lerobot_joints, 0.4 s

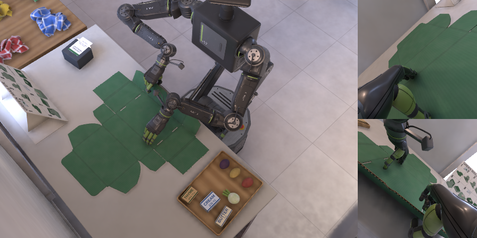R joints 72 48 -100 141 15 -86 93, 387 -120 832, 20 3 -98, 97 12 21, 29, tips 16 17 107, 16 77 107, 6 43 74, -10 40 66, -21 39 59. L joints 47 19 -55 97 19 -85 51, 543 52 796, 3 0 -100, -100 6 -3, 96, tips 16 9 123, 21 -106 124, 5 -102 126, -13 -107 122, -28 -104 102. Torso joints 350. Base. Camera 1107 772 2506, -36 -35 -87, -71 70 1
{"right_j1.pos": 72.3, "right_j2.pos": 48.2, "right_j3.pos": -100.2, "right_j4.pos": 141.3, "right_j5.pos": 15.1, "right_j6.pos": -85.6, "right_j7.pos": 92.7, "right_grip.pos": 30, "right_thumb_x.pos": 15.9, "right_thumb_y.pos": 16.5, "right_thumb_z.pos": 106.7, "right_index_x.pos": 16.1, "right_index_y.pos": 76.8, "right_index_z.pos": 107.3, "right_middle_x.pos": 6.2, "right_middle_y.pos": 43.4, "right_middle_z.pos": 74.3, "right_ring_x.pos": -9.9, "right_ring_y.pos": 40.0, "right_ring_z.pos": 66.3, "right_little_x.pos": -21.5, "right_little_y.pos": 39.1, "right_little_z.pos": 59.1, "left_j1.pos": 47.1, "left_j2.pos": 18.6, "left_j3.pos": -54.8, "left_j4.pos": 96.9, "left_j5.pos": 18.8, "left_j6.pos": -85.0, "left_j7.pos": 51.2, "left_grip.pos": 100, "left_thumb_x.pos": 15.6, "left_thumb_y.pos": 8.8, "left_thumb_z.pos": 122.8, "left_index_x.pos": 21.1, "left_index_y.pos": -106.0, "left_index_z.pos": 124.1, "left_middle_x.pos": 5.1, "left_middle_y.pos": -101.8, "left_middle_z.pos": 126.4, "left_ring_x.pos": -12.6, "left_ring_y.pos": -106.9, "left_ring_z.pos": 121.5, "left_little_x.pos": -28.1, "left_little_y.pos": -104.4, "left_little_z.pos": 102.2, "t1.pos": 349.9, "forward.pos": 0.0, "left.pos": 0.0, "turn_left.pos": 0.0}

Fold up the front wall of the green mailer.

{"right_j1.pos": 72.3, "right_j2.pos": 48.2, "right_j3.pos": -100.2, "right_j4.pos": 141.2, "right_j5.pos": 15.1, "right_j6.pos": -85.5, "right_j7.pos": 92.8, "right_grip.pos": 30, "right_thumb_x.pos": 15.8, "right_thumb_y.pos": 16.3, "right_thumb_z.pos": 106.4, "right_index_x.pos": 16.1, "right_index_y.pos": 76.8, "right_index_z.pos": 107.3, "right_middle_x.pos": 6.2, "right_middle_y.pos": 43.4, "right_middle_z.pos": 74.4, "right_ring_x.pos": -10.2, "right_ring_y.pos": 40.8, "right_ring_z.pos": 65.8, "right_little_x.pos": -21.3, "right_little_y.pos": 39.1, "right_little_z.pos": 59.1, "left_j1.pos": 47.3, "left_j2.pos": 18.6, "left_j3.pos": -54.7, "left_j4.pos": 96.9, "left_j5.pos": 19.4, "left_j6.pos": -85.2, "left_j7.pos": 50.8, "left_grip.pos": 100, "left_thumb_x.pos": 14.5, "left_thumb_y.pos": 13.0, "left_thumb_z.pos": 123.1, "left_index_x.pos": 21.1, "left_index_y.pos": -105.6, "left_index_z.pos": 124.2, "left_middle_x.pos": 4.0, "left_middle_y.pos": -102.6, "left_middle_z.pos": 126.1, "left_ring_x.pos": -12.6, "left_ring_y.pos": -106.9, "left_ring_z.pos": 121.5, "left_little_x.pos": -28.1, "left_little_y.pos": -104.4, "left_little_z.pos": 102.2, "t1.pos": 349.9, "forward.pos": 0.2, "left.pos": 0.0, "turn_left.pos": 0.0}
